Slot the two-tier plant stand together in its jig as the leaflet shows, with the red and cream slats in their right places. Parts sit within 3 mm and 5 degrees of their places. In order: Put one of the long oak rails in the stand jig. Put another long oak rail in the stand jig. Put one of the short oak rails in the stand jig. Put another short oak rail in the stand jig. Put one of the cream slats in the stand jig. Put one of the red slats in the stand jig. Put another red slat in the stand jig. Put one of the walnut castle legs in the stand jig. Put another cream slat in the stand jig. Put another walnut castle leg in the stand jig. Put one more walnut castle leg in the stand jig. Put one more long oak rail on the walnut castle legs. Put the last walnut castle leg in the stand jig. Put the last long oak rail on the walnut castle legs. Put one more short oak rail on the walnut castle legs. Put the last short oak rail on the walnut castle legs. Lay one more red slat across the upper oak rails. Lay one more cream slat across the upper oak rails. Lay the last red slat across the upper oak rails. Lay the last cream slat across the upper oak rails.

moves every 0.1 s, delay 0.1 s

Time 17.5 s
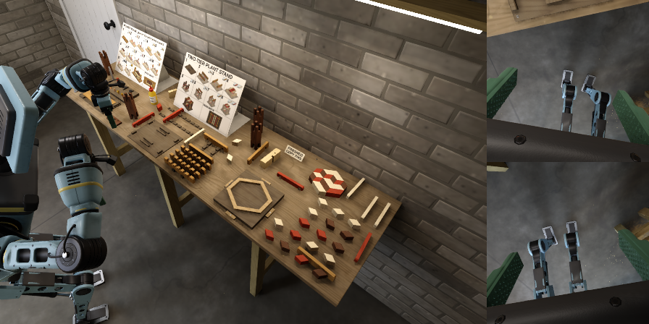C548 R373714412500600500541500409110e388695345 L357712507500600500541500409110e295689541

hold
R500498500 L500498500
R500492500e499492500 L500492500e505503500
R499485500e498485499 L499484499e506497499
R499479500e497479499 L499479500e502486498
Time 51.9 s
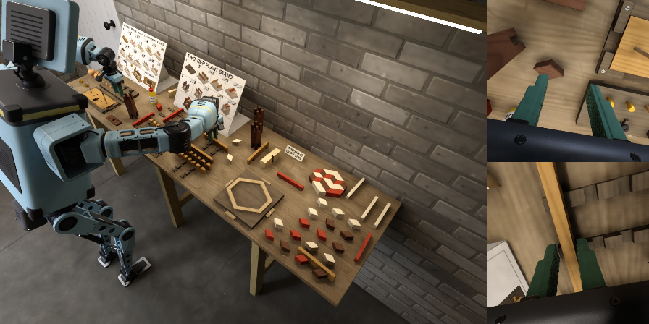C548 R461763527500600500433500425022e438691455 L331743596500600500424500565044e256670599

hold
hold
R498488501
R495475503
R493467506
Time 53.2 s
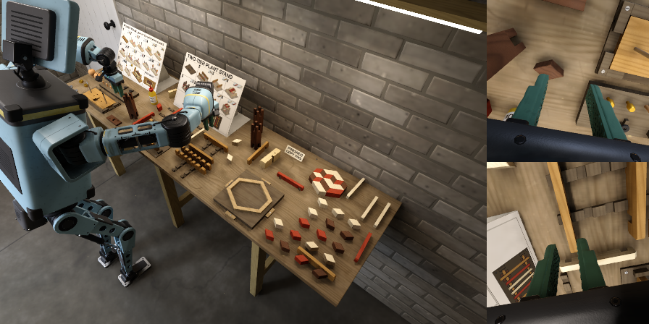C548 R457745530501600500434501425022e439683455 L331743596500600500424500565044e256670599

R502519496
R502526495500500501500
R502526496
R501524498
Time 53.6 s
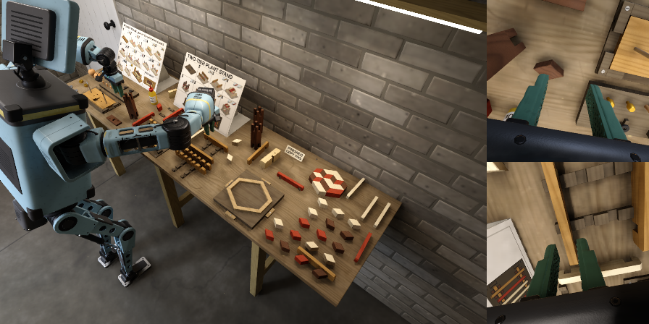C548 R458754529500600500434500425022e439686455 L331743596500600500424500565044e256670599

R500520499
R499516499
R499513500
hold
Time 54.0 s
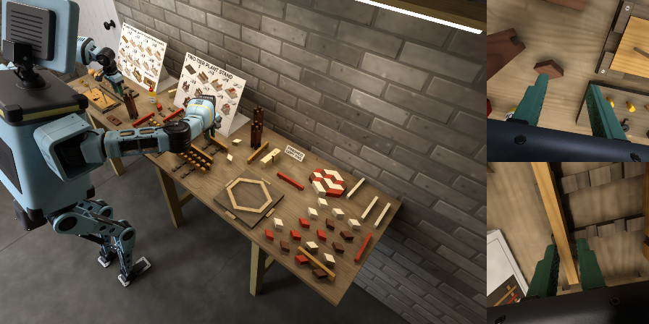C548 R458762528500600500434500425022e438690455 L331743596500600500424500565044e256670599

R500502500
hold
hold
R503500498499499500500
R506500497
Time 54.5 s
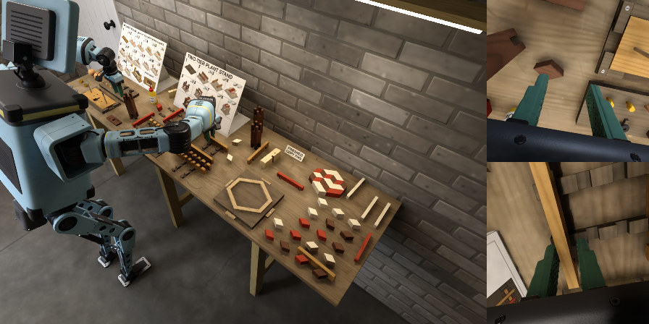C548 R458763528500600501434500425022e438691455 L331743596500600500424500565044e256670599

R507500496
R506500497
R504500498
hold
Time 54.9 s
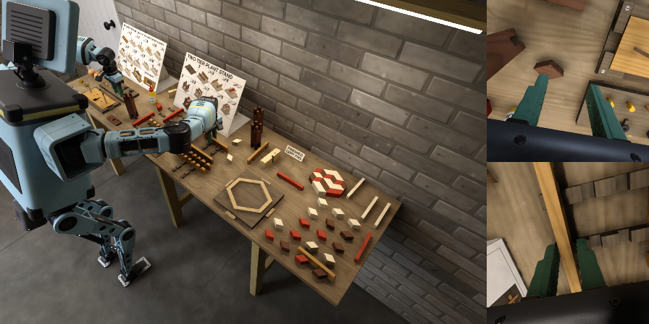C548 R460763527500600500434500425022e438691455 L331743596500600500424500565044e256670599

hold
hold
R500500500500500500478
hold
hold
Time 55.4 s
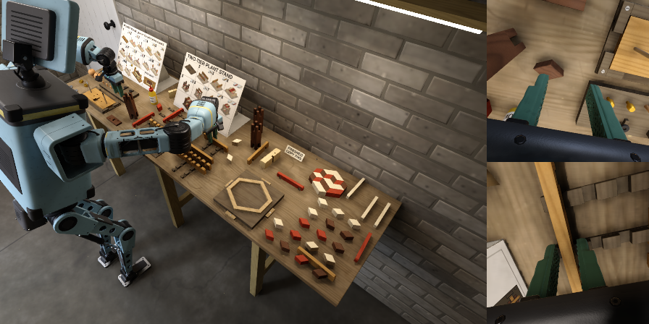C548 R461763527500600500434500425018e438691455 L331743596500600500424500565044e256670599

hold
hold
hold
R500487500
R500475500500499500500
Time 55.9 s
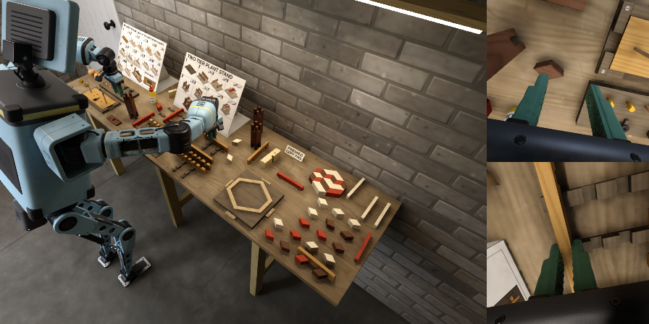C548 R461763527500600499434499424011e438691455 L331743596500600500424500565044e256670599

R498467500500494500500
R492467499500488500500
R479471496500480500500
R465479492500473500500e503486484
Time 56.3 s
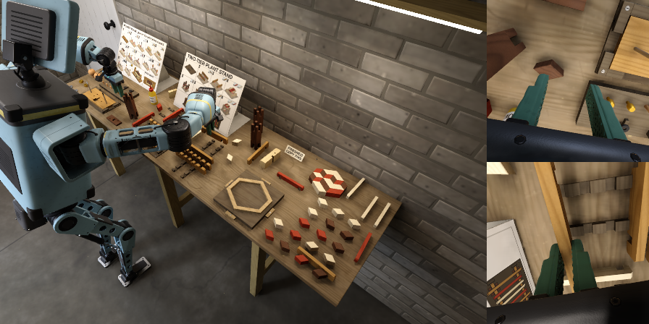C548 R458749527500600500445500417011e439685453 L331743596500600500424500565044e256670599

R456489489500470500500
R453495489500469501500
R450501490499468501500
R449501491499468501500
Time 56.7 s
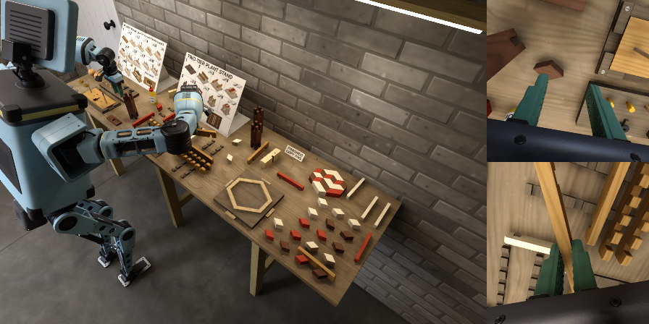C548 R439745522500600500486500401011e440682446 L331743596500600500424500565044e256670599

R449503491500468501500
R450505491500468501500
R450506493500468500500e499500508
R451505496500469500500e498499514
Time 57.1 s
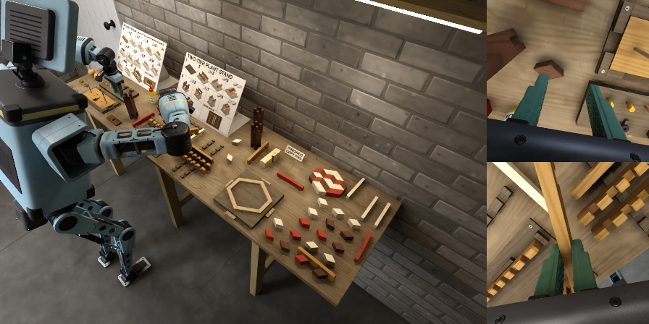C548 R418746518500600500534500406011e441682444 L331743596500600500424500565044e256669599

R455503499500472501500e497500518
R461503501500475501500
R473507503500480500500
R486512504500485500500
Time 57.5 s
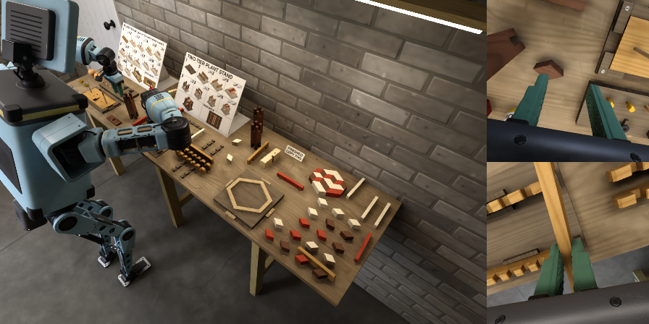C548 R400748518500600500568501427011e440682451 L331743596500600500424500565044e256670599

R495510502500492501500
hold
hold
hold
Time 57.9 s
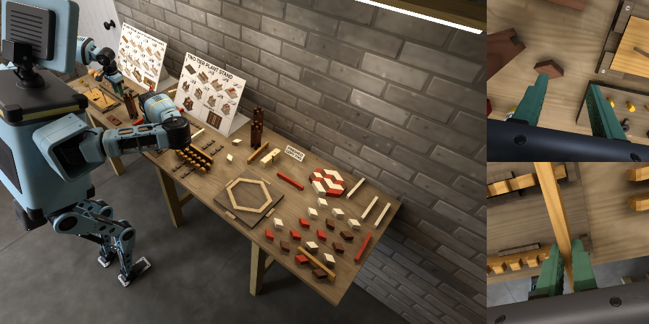C548 R397751519499600500575501434011e439684454 L331743596500600500424500565044e256670599

R496500506
R493500510
R495500508
hold
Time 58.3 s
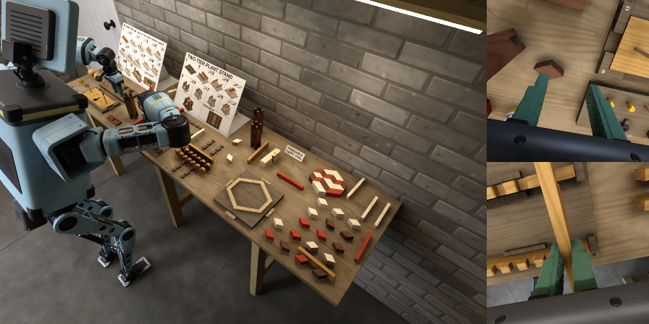C548 R396751521499600500575501434011e438684457 L331743596500600500424500565044e256670599

hold
hold
R500504501
R500508502
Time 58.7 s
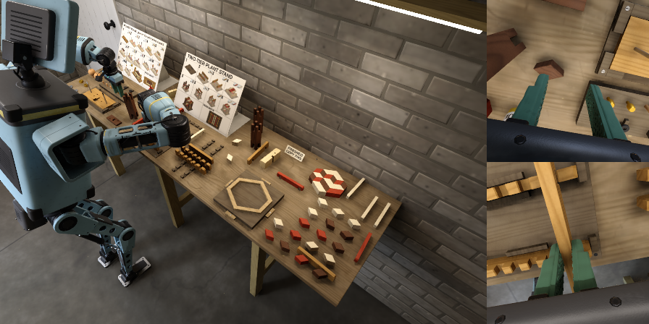C548 R396751521499600500575501434011e438685457 L331743596500600500424500565044e256670599

R500510502
R501511501
R501512500
R500512499
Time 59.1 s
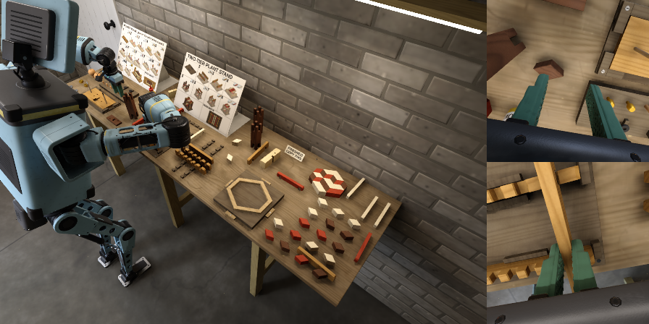C548 R396755522499600500575501434011e438687458 L331743596500600500424500565044e256670599

R500511500
R500511500
R501511501
R501511501
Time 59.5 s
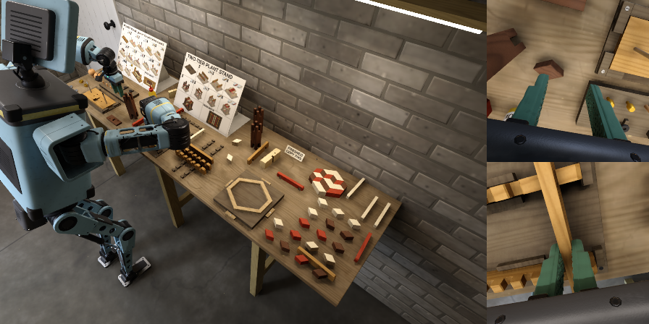C548 R396760522499600500575501434011e437689458 L331743596500600500424500565044e256670599

R501507501
hold
hold
R501500501500500499514
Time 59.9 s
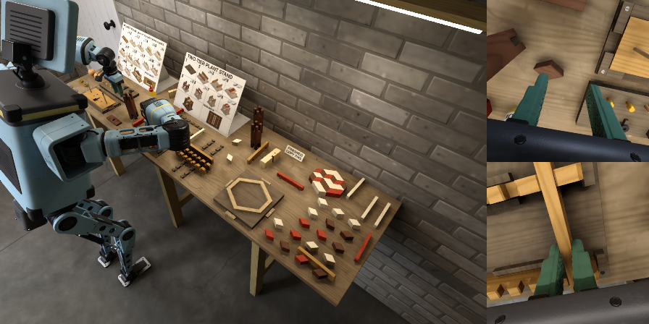C548 R396762522499600500575501434011e437691459 L331743596500600500424500565044e256670599

R501499501500500499511
hold
R499496499
R499486500
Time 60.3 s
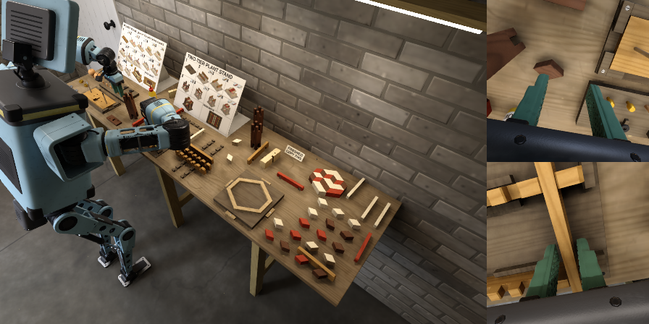C548 R396762522500600500575500434022e437691459 L331743596500600500424500565044e256670599

R499475501500501500500
R504473500500510500500e503483495
R512476498500520500500
R522480494500528500500
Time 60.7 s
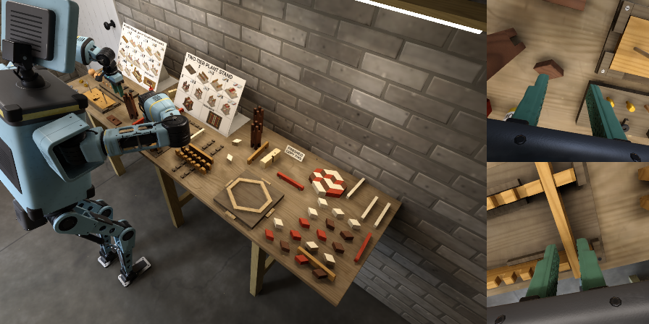C548 R397752522500600500568500427022e438686458 L331743596500600500424500565044e256670599

R530482491500531500500
R536485491500533500500
R537488491500533500500
R536490492500533500500
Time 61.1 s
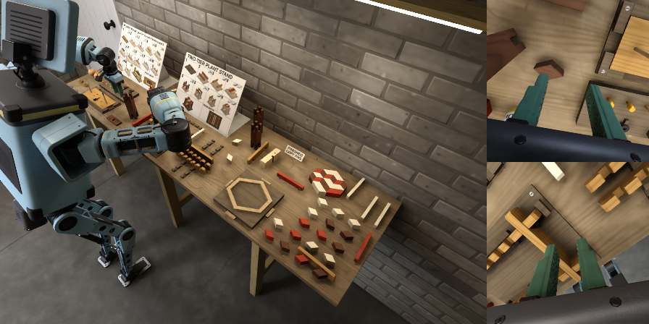C548 R410745519500600500528500404022e440682449 L331743596500600500424500565044e256670599

R536491492500533500500e502494481
R537494491500533500500e502494482
R538496491500533500500
R537500490500533500500
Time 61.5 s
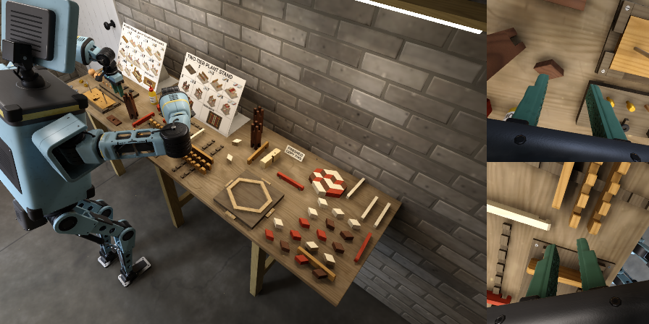C548 R426742515500600500479500402022e441680440 L331743596500600500424500565044e256670599

R534501491500531499500
R526508493500527500500
R518512496500521500500
R509510498500512500500
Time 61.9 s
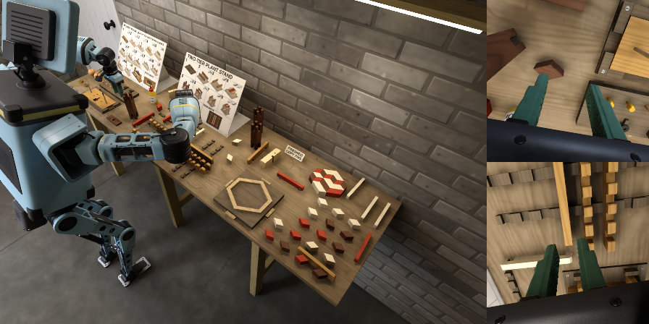C548 R439744512500600501439500421022e441681435 L331743596500600500424500565044e256670599

hold
R500500500500500499500
hold
R501501500
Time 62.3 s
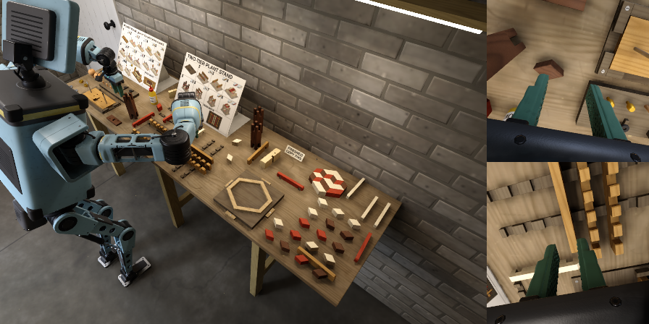C548 R440746511500600500434501425022e441682434 L331743596500600500424500565044e256670599

R503508497
R505517493
R506524492
R506526494
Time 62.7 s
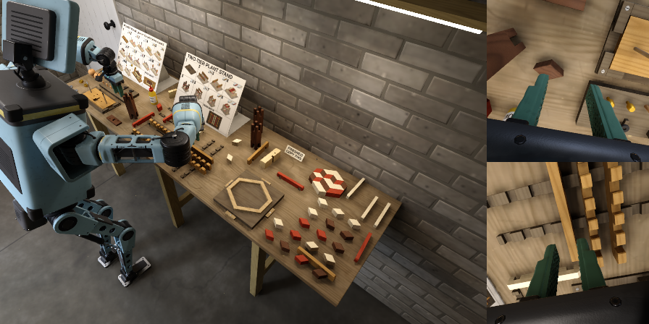C548 R442750509500600500434500425022e441684433 L331743596500600500424500565044e256670599

R504524497
R501521499e499504502
R500517499
R499512500
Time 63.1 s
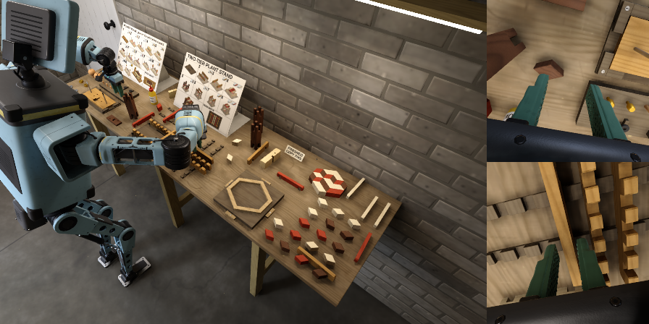C548 R443760508501600500434501425022e441687433 L331743596500600500424500565044e256670599

R499509499
hold
hold
hold
R501499499499500500500
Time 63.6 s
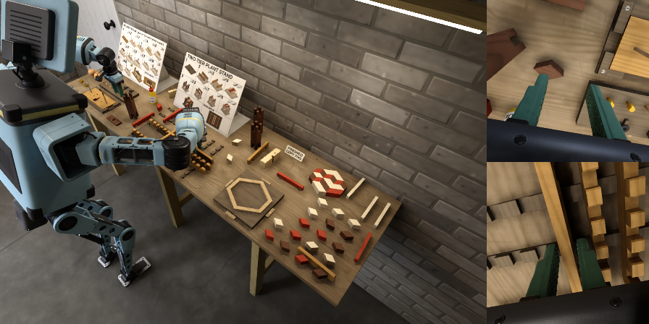C548 R443763508501600500434501425022e441688433 L331743596500600500424500565044e256669599

R502499497
R502500498
R501500499500500501500
hold
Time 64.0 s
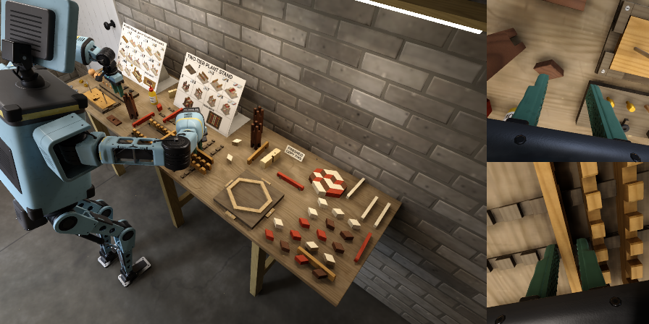C548 R444763507500600499434500425022e441688433 L331743596500600500424500565044e256669599

R500500500
R500500500500500500478
hold
hold
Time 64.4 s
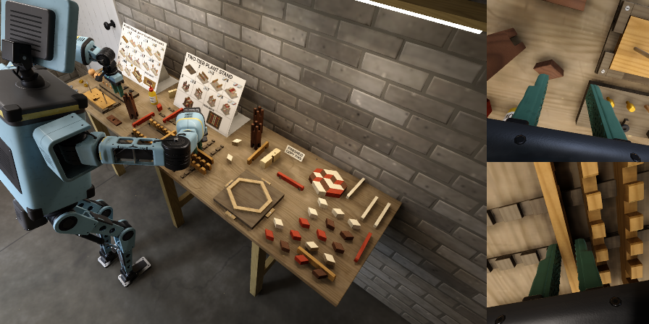C548 R444763507500600499434499425012e441688433 L331743596500600500424500565044e256669599

hold
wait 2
R501489500
R501475501
R498462505
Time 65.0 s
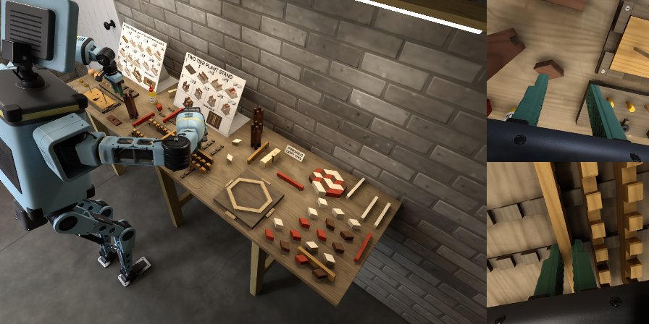C548 R444761507500600499434499425011e441688433 L331743596500600500424500565044e256670599

R494455511
R488456519500497500500
R484462524500493500500
R481468527500485500500
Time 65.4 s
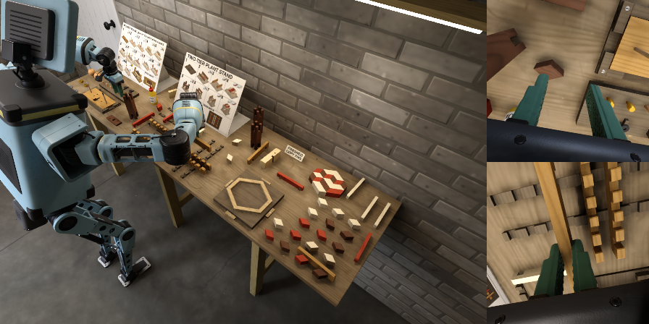C548 R441744512500600500435500424011e441682435 L331743596500600500424500565044e256669599

R478472528500478500500e498485527
R471477529500472500500
R464480530500469500500
R458485529500468500500
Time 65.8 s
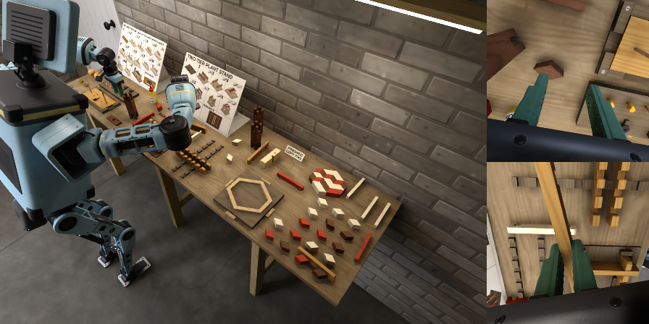C548 R432732524500600500461500408011e440676447 L331743596500600500424500565044e256670599

R455493526500468500500
R453499524500468500500
R452502522500468501500
R451507519501468501500e487500531
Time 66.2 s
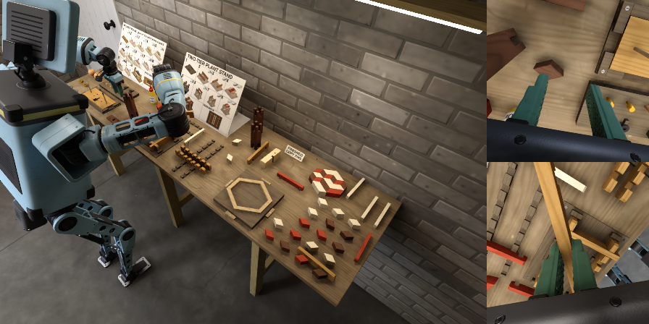C548 R413727535500600500508500400011e436675462 L331743596500600500424500565044e256670599

R450511515501468500500
R452515511501469500500
R454519509500470500500
R459521507500475500500
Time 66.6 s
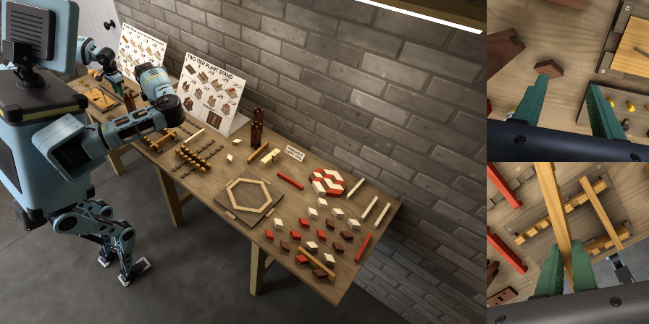C548 R391732542500600500553500415011e430676475 L331743596500600500424500565044e256670599

R463523506500481500500
R468526504500490501500
R474526503
R483525502501500500500
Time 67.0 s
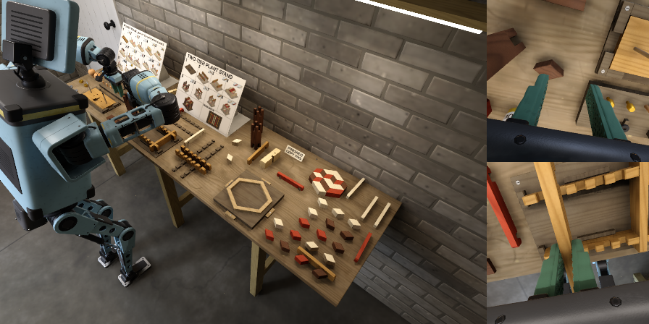C548 R375742545500600500575500434011e424682485 L331743596500600500424500565044e256670599

R490521502501500500500
R496512500
hold
hold
